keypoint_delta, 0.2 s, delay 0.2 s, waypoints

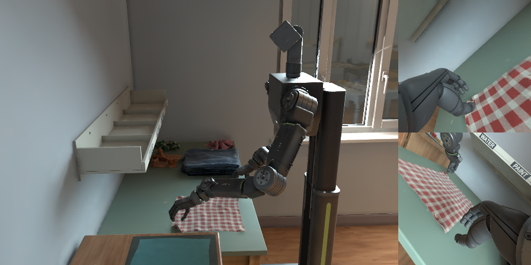R 182 812 1613, -26 96 -8, -93 -28 -25, 23, tips 13 21 104, 18 57 105, 3 58 105, -10 58 102, -23 60 92. L -111 821 1335, -27 96 -3, 96 28 8, 26, tips 13 -20 104, 17 -59 105, 3 -58 105, -11 -59 102, -23 -61 92. Base. Camera 867, -1 31 95, 100 2 0

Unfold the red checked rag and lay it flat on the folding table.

R452504464550499511554519520t500501500i500499500m500500500l499500500 L499504500504502500495499499t500501500i500500500m500500501r500501500l500500500 B500500500
